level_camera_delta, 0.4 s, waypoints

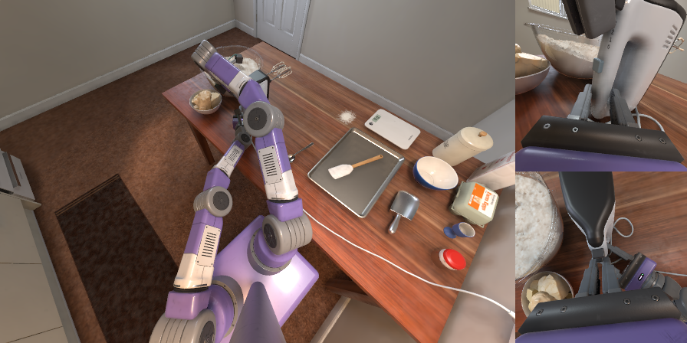R -90 528 671, 35 88 31, 66 1 -75, 11. L -62 627 689, 3 9 100, 100 0 -3, 35. Camera 690, 0 88 48, 100 0 0

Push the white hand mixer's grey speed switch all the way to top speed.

R500499499500500500497 L499500500500500500465
